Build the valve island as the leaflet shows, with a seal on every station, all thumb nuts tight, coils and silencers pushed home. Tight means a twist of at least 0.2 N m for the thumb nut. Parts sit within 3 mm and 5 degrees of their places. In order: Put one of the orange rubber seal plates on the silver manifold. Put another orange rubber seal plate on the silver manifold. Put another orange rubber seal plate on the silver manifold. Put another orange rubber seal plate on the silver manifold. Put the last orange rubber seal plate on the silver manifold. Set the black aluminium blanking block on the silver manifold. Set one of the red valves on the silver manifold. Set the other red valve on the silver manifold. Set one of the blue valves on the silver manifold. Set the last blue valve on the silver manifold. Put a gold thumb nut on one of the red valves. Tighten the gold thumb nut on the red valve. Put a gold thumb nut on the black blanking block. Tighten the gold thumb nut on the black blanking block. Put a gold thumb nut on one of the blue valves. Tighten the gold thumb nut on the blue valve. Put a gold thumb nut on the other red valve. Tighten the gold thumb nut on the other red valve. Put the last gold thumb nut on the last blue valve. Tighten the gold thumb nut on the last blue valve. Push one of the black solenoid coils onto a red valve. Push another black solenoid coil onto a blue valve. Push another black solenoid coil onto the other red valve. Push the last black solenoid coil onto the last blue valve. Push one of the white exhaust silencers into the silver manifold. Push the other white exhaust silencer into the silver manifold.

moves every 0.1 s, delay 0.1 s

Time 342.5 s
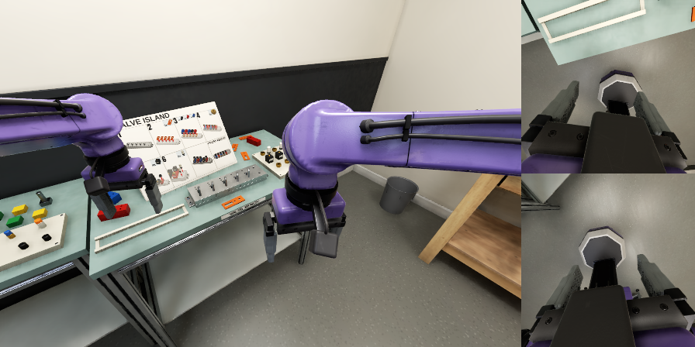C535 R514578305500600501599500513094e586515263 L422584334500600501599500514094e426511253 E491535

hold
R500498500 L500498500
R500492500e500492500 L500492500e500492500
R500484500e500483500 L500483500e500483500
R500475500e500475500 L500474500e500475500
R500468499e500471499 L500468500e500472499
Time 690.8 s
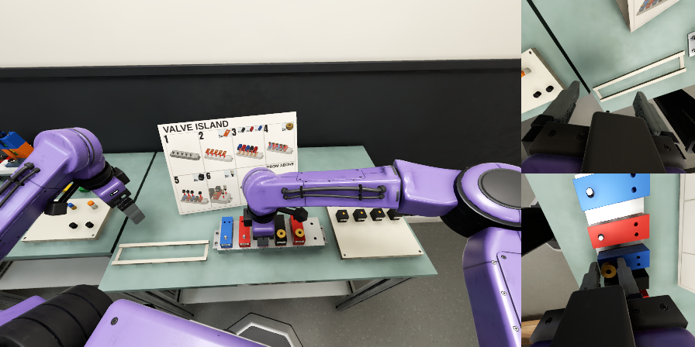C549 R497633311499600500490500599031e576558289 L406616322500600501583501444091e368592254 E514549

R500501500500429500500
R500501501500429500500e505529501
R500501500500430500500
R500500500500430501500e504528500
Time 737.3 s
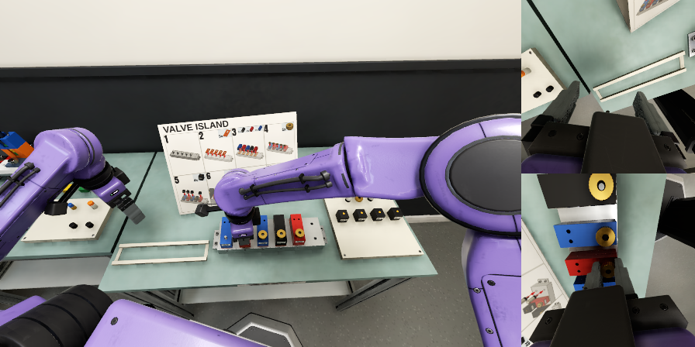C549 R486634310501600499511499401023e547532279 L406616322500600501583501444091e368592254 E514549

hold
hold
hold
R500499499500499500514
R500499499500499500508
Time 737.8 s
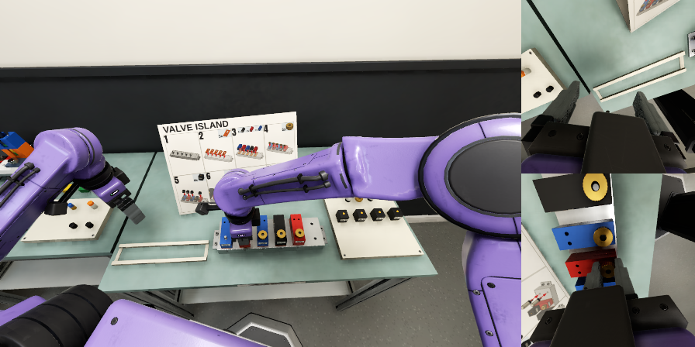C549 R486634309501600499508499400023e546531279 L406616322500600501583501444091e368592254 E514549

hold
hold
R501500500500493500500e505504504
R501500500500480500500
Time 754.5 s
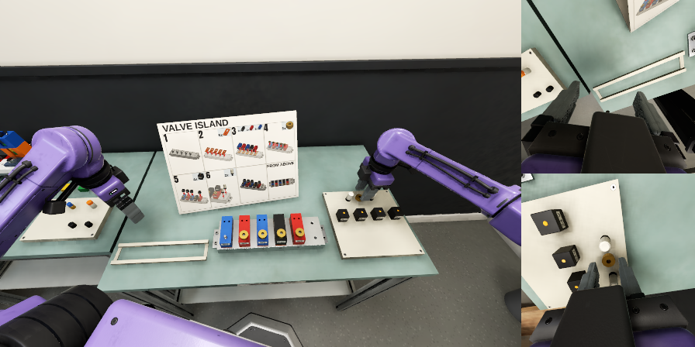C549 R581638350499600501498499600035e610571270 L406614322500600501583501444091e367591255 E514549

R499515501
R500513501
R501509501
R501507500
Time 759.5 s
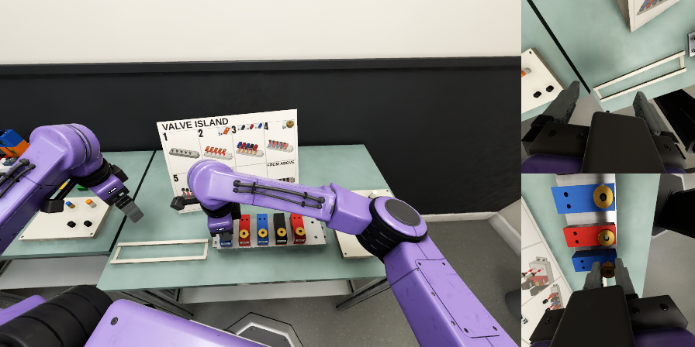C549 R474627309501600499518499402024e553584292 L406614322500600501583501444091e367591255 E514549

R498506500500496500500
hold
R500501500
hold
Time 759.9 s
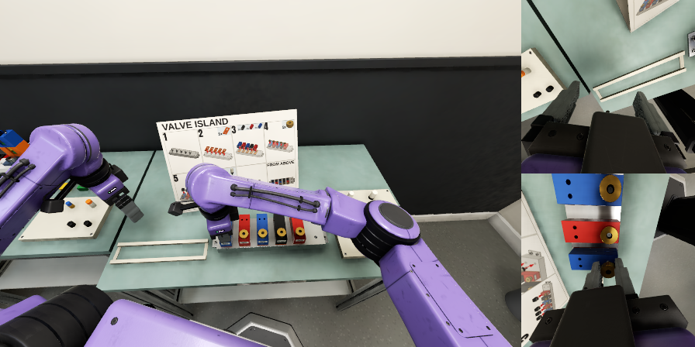C549 R473629309501600499523499403024e553586292 L406614322500600501583501444091e367591255 E514549

hold
R501500499500500500490
R500502499
R500503499
R500504499
R500504499
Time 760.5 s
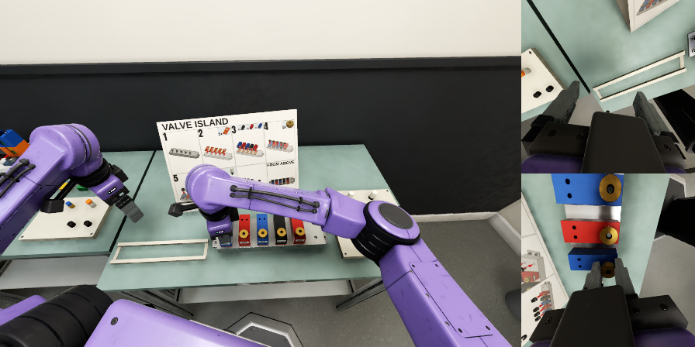C549 R473629309501600499523499403024e553586292 L406614322500600501583501444091e367591255 E514549

hold
R500504499
R500503499500501501500e500506499
R500501499500506501500
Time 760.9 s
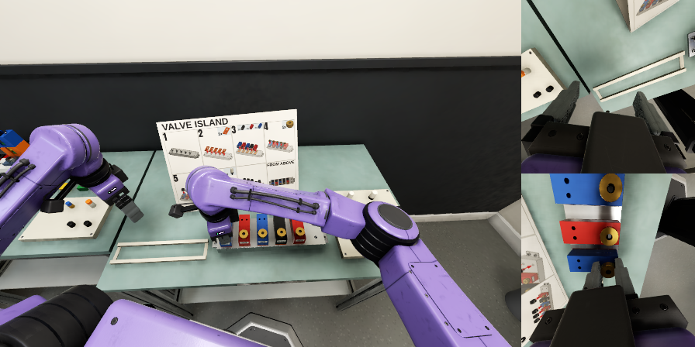C549 R473630309501600500523499403024e553586292 L406614322500600501583501444091e367591255 E514549

R500501499500513500500
R500502499500522500500
R500502499500531500500e502492501
R500502499500542500500
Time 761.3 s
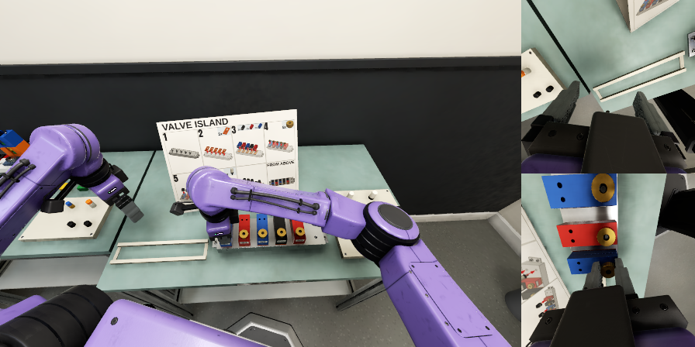C549 R473630309501600500512500401024e553586292 L406614322500600501583501444091e367591255 E514549

R500502500500552500500e503486502
R500502500500558500500
R500502500500561500500e502481502
R500502500500563500500
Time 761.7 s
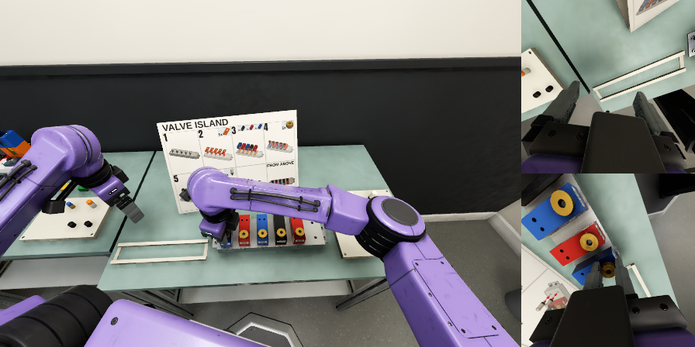C549 R473631309500600499461499408024e554582293 L406615322500600501583501444091e367591255 E514549

R500502500500563500500e501479501
R500502500500563500500 Le499502501
R501502500500563500500
R501502500500563500500
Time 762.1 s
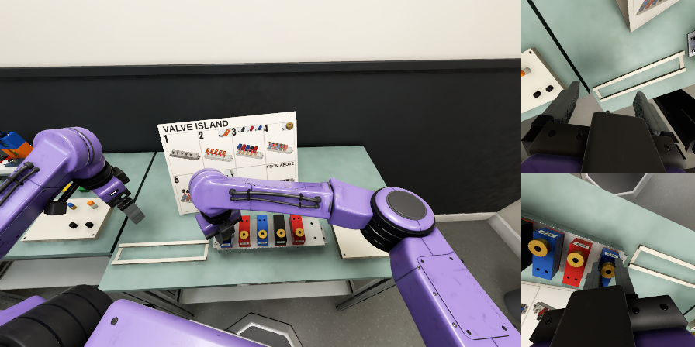C549 R472632309500600499411499454024e554576293 L406616322500600501583501444091e368592255 E514549

R501502500500563500500
R501501500500563500500e498475498
R501501500500563500500
R501501499500563500500e496478497
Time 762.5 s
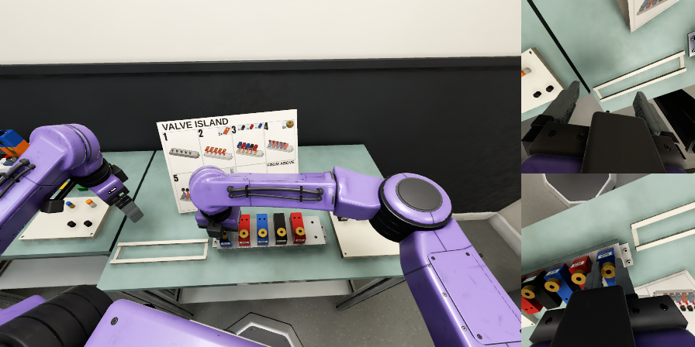C549 R471630309499600500402499522024e554567293 L406614322500600501583501444091e367591255 E514549

R501502499500563500500
R501502499500563500500e494477496
R501502499500563500500
R501502499500562500500e492477494
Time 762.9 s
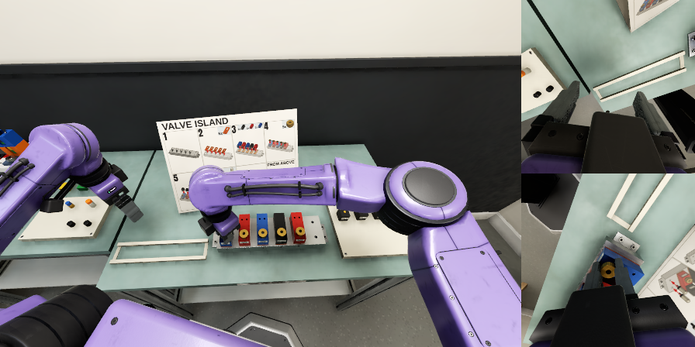C549 R471630310499600500446499584024e552557291 L406614322500600501583501444091e367591255 E514549

R501502499500562500500
R501502499500562500500e491477492
R501502499500563500500
R501502499500563500500e488477491
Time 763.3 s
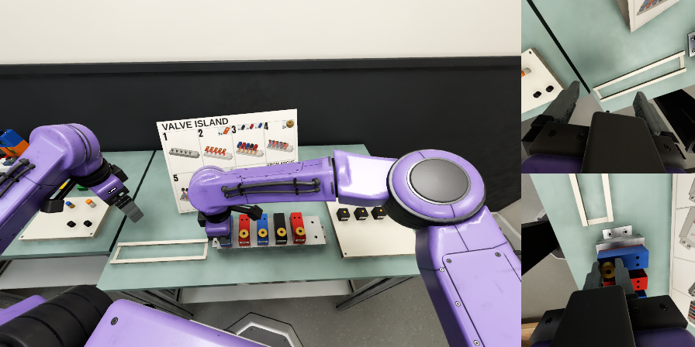C549 R471630310499600501512499599024e549549289 L406614322500600501583501444091e367591255 E514549

R501502499499563500500
R501502499499563500500
R501502499499563500500e485478487
R501502499500563500500e487483488
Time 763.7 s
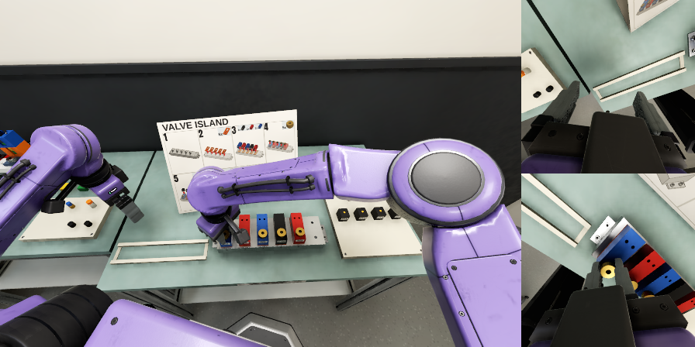C549 R472631311500600501573500568024e545542285 L406614322500600501583501444091e367591255 E514549

R501502499500563500500e491491493
R501502499500563500500e495497497
R500502499499562500500e498501500
R500502499499562500500e500503502
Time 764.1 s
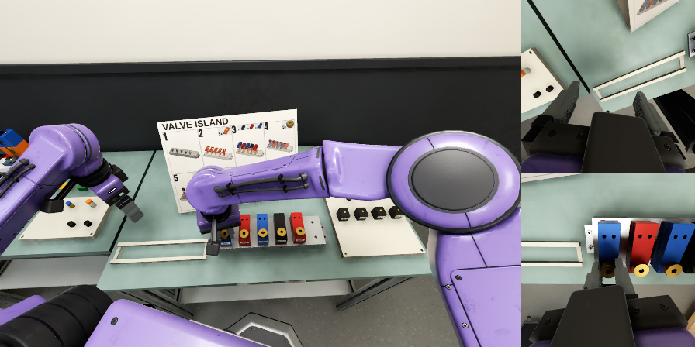C549 R473631311500600501600500505024e543539283 L406614322500600501583501444091e367591255 E514549

R500502499500562500500e501504503
R500502499500563500500e499501501
R500502499500562500500e499501500
R500502499500557500500e498500500
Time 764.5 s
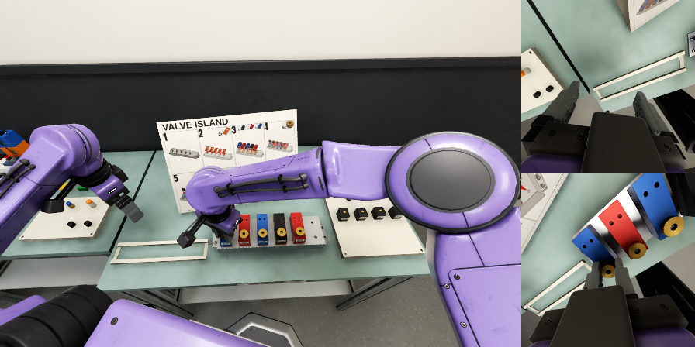C549 R473631310501600501580500440024e543539283 L406614322500600501583501444091e367591255 E514549

R500502499500550500500e499501500
R499502499500540500500
R499502499500531500500e499501500
R499502499500519500500
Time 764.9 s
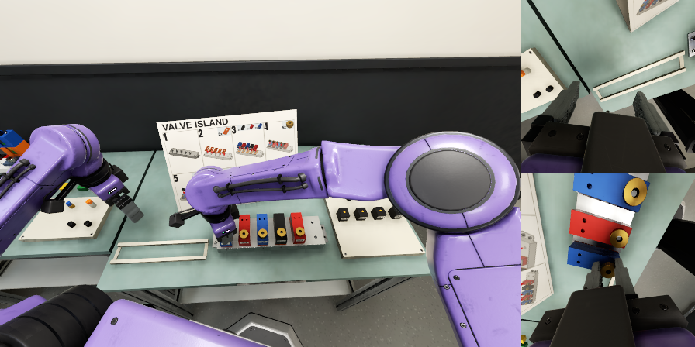C549 R473631310501600500542500409024e542539283 L406614322500600501583501444091e367591255 E514549

hold
hold
hold
hold
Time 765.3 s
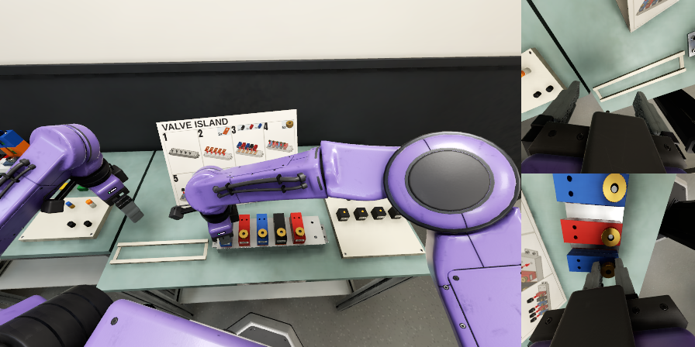C549 R473631309501600500526500403024e542539283 L406614322500600501583501444091e367591255 E514549

R499502499500500500514
R499502499500500500507
hold
hold
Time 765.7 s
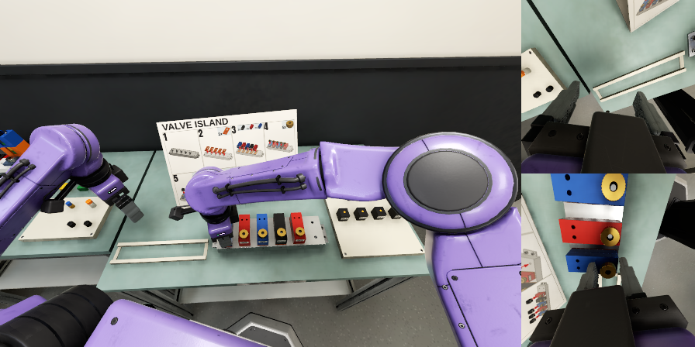C549 R473631309501600500526499403031e542539283 L406614322500600501583501444091e367591255 E514549

R501500500500498500500
R501500500500487500500
R501500500499473500500e509511507
R500500500499456500500
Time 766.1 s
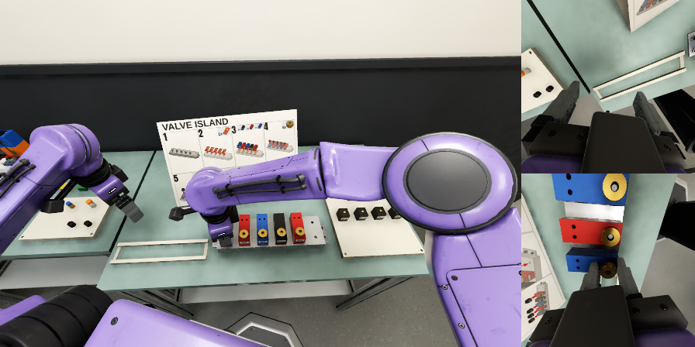C549 R473631309501600500532499405031e543540284 L406614322500600501583501444091e367591255 E514549

R500500500500443500500e515522513
R501501500500435500500
R501501500500431500500e515527513
R501500500500430500500
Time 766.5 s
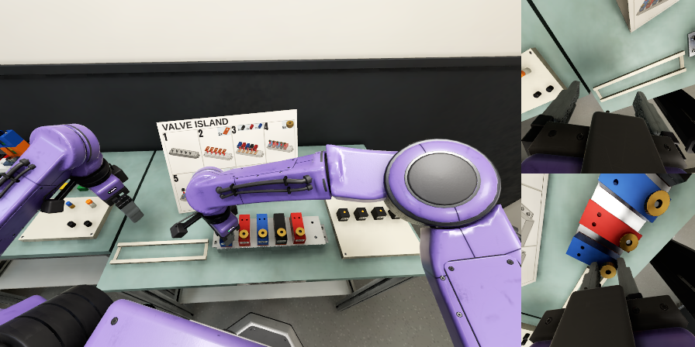C549 R473632310501600500581499442031e547548288 L406614322500600501583501444091e367591255 E514549

R500500500500430500500e513529510
R500500500500430500500
R500501500500430500500e510530508
R501500501500430500500
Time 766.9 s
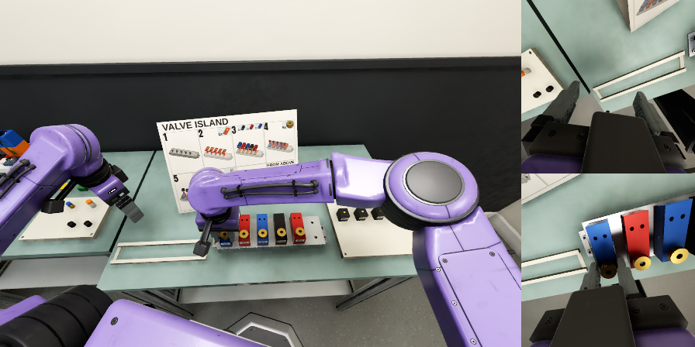C549 R472631311501600501599499516031e551556291 L406614322500600501583501444091e367591255 E514549

R501500500500430500500e508529506
R500500500500430500500
R500500500500430500500e505529503
R500501500500430500500
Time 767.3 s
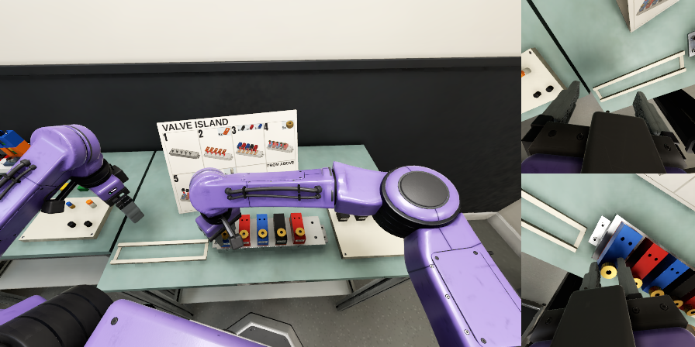C549 R471632311500600501558500581031e554566293 L406615322500600501583501444091e367591255 E514549

R500500500500430500500e503528502
R500500500500430500500
R500500500500430500500e501527500
R500501500501430500500
